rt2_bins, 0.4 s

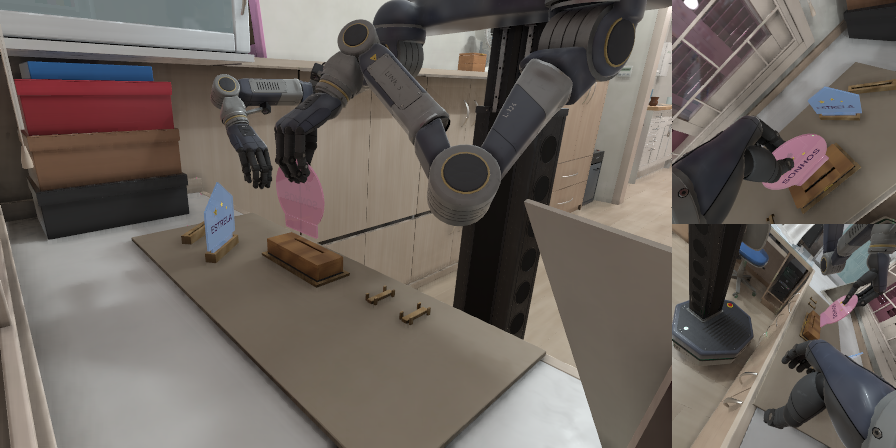R 364 -393 102, 1 0 -100, -10 100 0, 74, tips 15 2 124, 21 91 125, 4 91 125, -12 91 122, -27 90 109. L 428 -65 182, 0 -1 -100, -100 6 0, 0, tips 16 -41 124, 20 -56 126, 4 -53 125, -12 -51 121, -27 -52 108. Base. Camera 770 542 328, -54 -78 -32, -82 57 2

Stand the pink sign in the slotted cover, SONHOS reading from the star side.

0 128 128 128 128 128 128 57 128 128 128 128 128 128 128 128 128 128 128 128 128 128 128 128 129 127 128 128 128 255 127 129 129 128 129 127 128 128 128 128 128 128 128 127 128 128 128 128
